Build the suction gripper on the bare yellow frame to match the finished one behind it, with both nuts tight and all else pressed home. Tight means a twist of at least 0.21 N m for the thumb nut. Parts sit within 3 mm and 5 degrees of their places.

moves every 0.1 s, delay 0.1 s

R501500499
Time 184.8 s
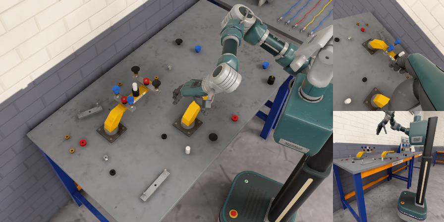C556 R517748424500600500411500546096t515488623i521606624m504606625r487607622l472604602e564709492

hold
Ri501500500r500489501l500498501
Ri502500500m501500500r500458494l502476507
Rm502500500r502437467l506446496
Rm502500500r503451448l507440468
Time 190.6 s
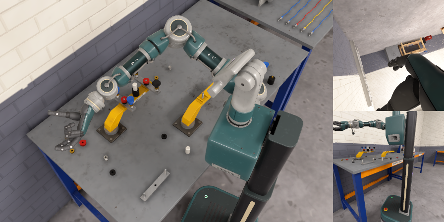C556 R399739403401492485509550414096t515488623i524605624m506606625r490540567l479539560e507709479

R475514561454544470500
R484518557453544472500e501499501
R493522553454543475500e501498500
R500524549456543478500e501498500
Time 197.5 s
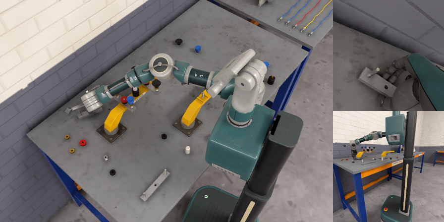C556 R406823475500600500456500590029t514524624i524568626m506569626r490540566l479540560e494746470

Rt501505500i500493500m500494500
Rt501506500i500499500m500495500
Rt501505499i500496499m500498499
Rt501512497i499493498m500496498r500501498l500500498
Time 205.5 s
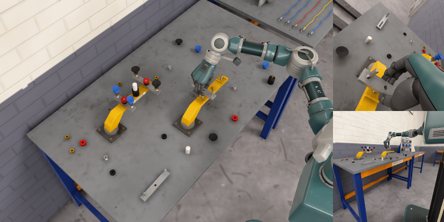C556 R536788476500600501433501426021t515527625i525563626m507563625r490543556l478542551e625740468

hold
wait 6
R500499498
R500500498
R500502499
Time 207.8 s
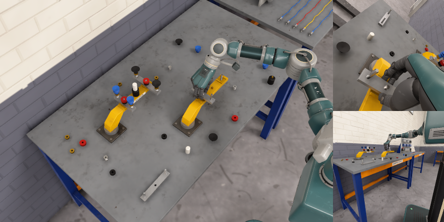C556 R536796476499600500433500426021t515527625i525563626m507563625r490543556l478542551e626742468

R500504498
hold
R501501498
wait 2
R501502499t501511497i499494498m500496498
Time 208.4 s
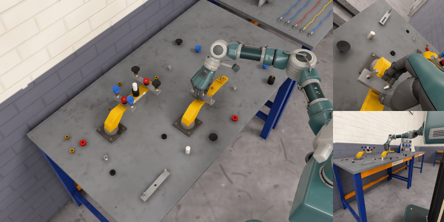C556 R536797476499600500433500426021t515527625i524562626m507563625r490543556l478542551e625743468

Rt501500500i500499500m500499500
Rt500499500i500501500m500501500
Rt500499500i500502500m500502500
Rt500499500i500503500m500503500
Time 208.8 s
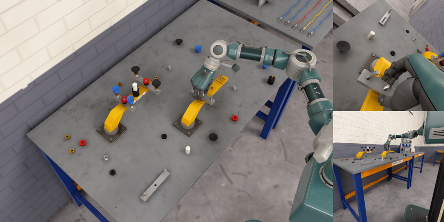C556 R536797476499600500433500426024t515524625i525563625m507564625r490543556l478542551e625743468

R501500498t500498500i500504500m500503500
R500493498t500493499i500513500m500510500r500498503l500498503
R500483498t500496499i500514500m499511500r500499503l500499503
R501468498i499507500m499506500r500498506l501498506
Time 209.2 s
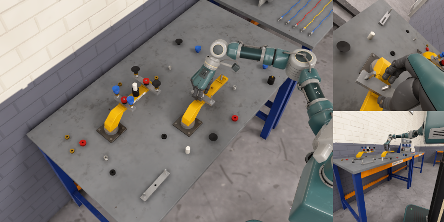C556 R536796476499600500433500426036t515520624i525571625m507571625r490542558l478541552e625743468

R500460495500502500500t500501500i499500500m499500500r500500504l501499503e501483499
R491468480500507500500i500497500m500498500r500500502l500500503
R481481463500513499500i500498500r500500502l500500502
R475498452500517499500
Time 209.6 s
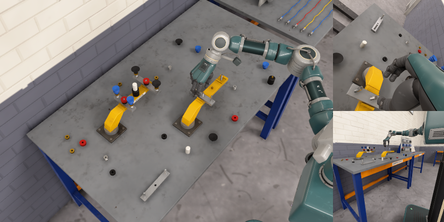C556 R532782468500600500426500433038t515520624i524574625m506573625r490541562l478540557e626737467

R474509450500520500500r500500502
R474516450500523501500r500500502l501500501e492495499
R474517450500525501500
R474516450500525501500r500499501
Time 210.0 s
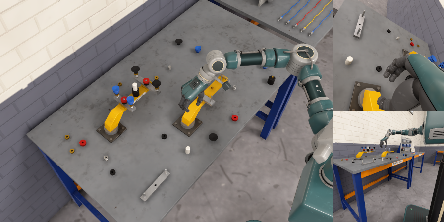C556 R521786450500600501410501456038t515520624i524573625m506573625r490541565l479540559e624736467

R475516452500526500500r500499501l500499501
R476517452500527500500
R475517452500527501500e457503489
R474516451500527501500
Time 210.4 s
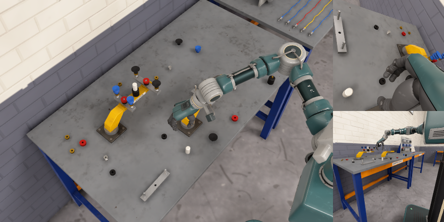C556 R509794428501600501400501497038t515520624i524573625m506573625r490540566l478539560e607732463

R474516451500528501500
R474516450500527501500
R474517450500526501500e440509464
R474517450500525501500e442509458
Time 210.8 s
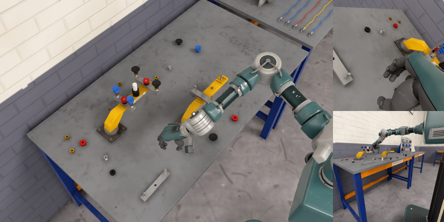C556 R498802408501600500406500535038t515520624i524573625m506573625r490540566l478539560e582735452

R474517450500523500500e446511453
R476516454500519500500e454514453
R479514459500515500500e464513457
R484510468500510501500e475510466
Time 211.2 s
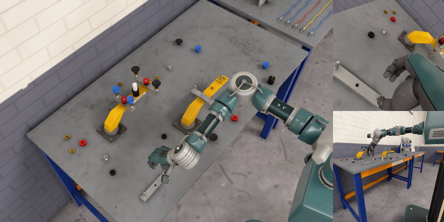C556 R488808390501600500419501558038t515520624i524573625m506573625r490540566l478539560e566739437

R489507477500506501500e482507473
R495504487500503500500
hold
hold
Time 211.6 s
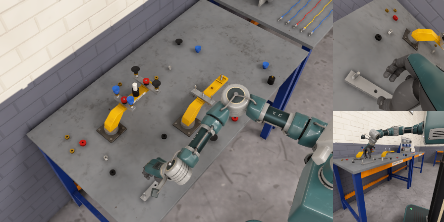C556 R483811382501600500424501565038t515520624i524573625m506573625r490540566l478539560e558742426

hold
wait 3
R500501499
hold
hold
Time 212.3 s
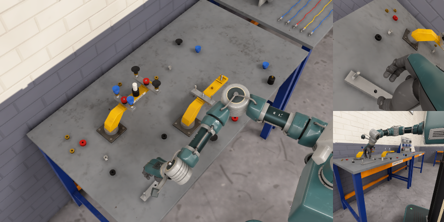C556 R483811382500600500424501565038t515520624i524573625m506573625r490540566l478539560e558742426

hold
R501507500
R502515501
R501519501500499500500
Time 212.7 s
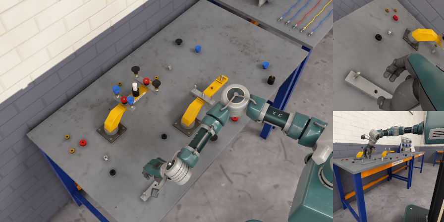C556 R484813383501600500424501565038t515520624i524573625m506573625r490540566l478539560e558744426

R501518500
R501517499
R500515498
R500512498
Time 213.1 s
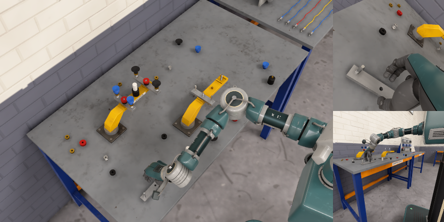C556 R484820383501600500423501564038t515520624i524573625m506573625r490540566l478539560e558748426

R501508499
R501504500
hold
hold
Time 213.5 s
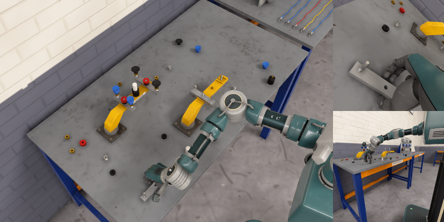C556 R484824383500600500423500564038t515520624i524573625m506573625r490540566l478539560e558750425

hold
Rt500502500i500497500m500497500
Rt500505500i500495500m500495500
hold
Rt500504500i500495500m500495500
Rt500504500i500495500m500495500
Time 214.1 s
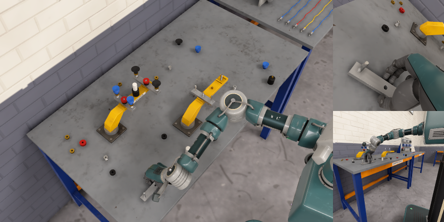C556 R484824383500600500423500564030t515524624i524569625m506568625r490540566l478539560e558750425

Rt500504500i500495500m500495500
Rt500504500i500495500m500495500
Rt500500499i500495500m500501500
R501500498t500506499i499498499m500498499
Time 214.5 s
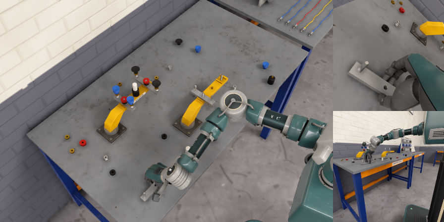C556 R484823383500600500423500564024t515525625i524564626m506564626r490540566l478539560e558750425

R501494498t501513497i499495498m500495498r500500498l501501498
R502486500t502520495i499492497m500491497r500500497e501490503
R507479510i499491497m500491496r500500497l501500497e507485513
R514476521t502519494i498490497m499490496r500500497l501500497e514483523
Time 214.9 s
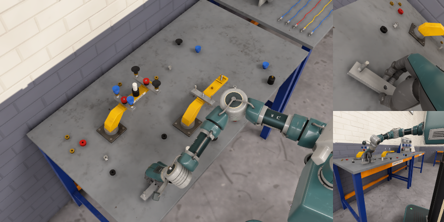C556 R485819385500600500423501564021t515528624i524564625m507564625r490540563l479539557e559747427

R521476533r500500497
R526478540r500500497l500500498
R527480543501499500500i499490497r500500497l500500498e533484537
R527480542e536483535
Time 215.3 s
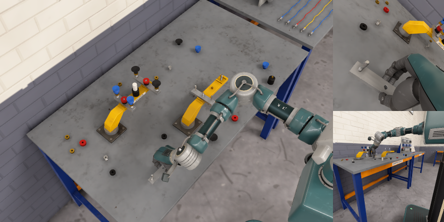C556 R494811398500600500423500564021t515528624i523564625m506564625r490540560l479539555e567742439

R527480541r500501497l500501498e539486533
R527480542e540489530
R527480543500499499500e543490528
R528480542500497500500r499501499l500501499e547491526
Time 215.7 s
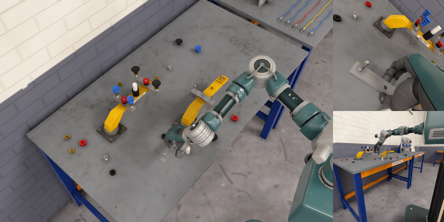C556 R505802417500600500423500563021t515528624i524564625m506564625r490541557l479540552e584735453

R528481542500491500500e554494525
R527480542500484500500e561495523
R527480542500479500500t501518494r500502499l500501499
R527480542500476500500
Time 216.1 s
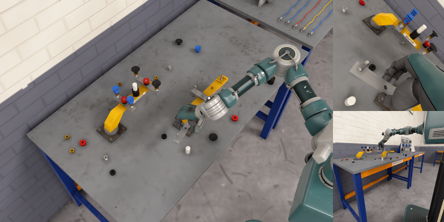C556 R517795435500600500413500550021t515528624i524564625m506564625r490542556l478541551e606732463

R527480542500473499500
R527481542501472499500
R527481542501471500500
R527482541500470500500
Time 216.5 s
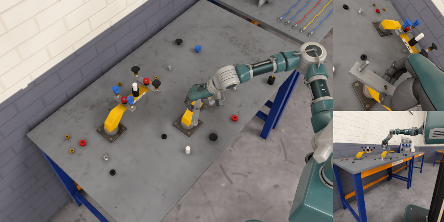C556 R530786456501600500400501508021t515528624i524564625m506563625r490543556l478542551e635735467

R527484542500469500500
R527486543500469500500e513503499
R528488544500469500500e503502500
R529490543501470500500e497499500
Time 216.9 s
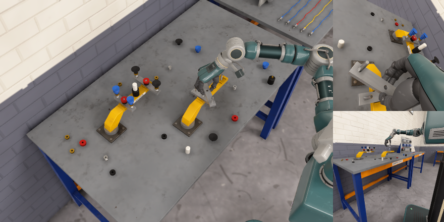C556 R542780475500600500407500464021t515528624i524564625m506563625r490543556l478542551e642737467

R529494543500472500500
R528496543500475500500
R526499539500479500500
R523499534501483499500
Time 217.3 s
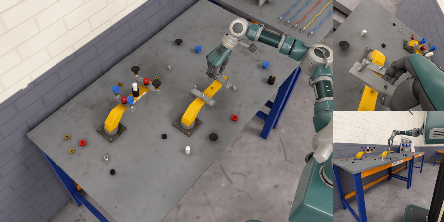C556 R554778494499600499425499434021t515528624i524564625m506563625r490543556l478542551e637737467

R517499525501489499500
R512499516501493499500
R507500507
hold
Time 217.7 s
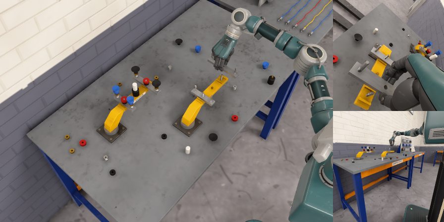C556 R559778502499600500433499426021t515528624i524564625m506563625r490543556l478542551e632737468

hold
hold
hold
hold
R500498498
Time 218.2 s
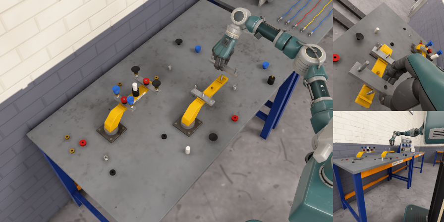C556 R559779502500600500433500425021t515528624i524564625m506563625r490543556l478542551e631737468

hold
hold
hold
R501507497500499500500
R502514497
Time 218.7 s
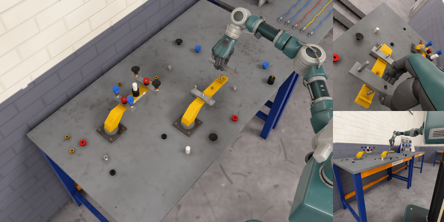C556 R559779502500600500434500425021t515528624i524564625m506563625r490543556l478542551e631737468

R502518498
R501517498499499501500t500518495
R500514497e498503499
R500510497
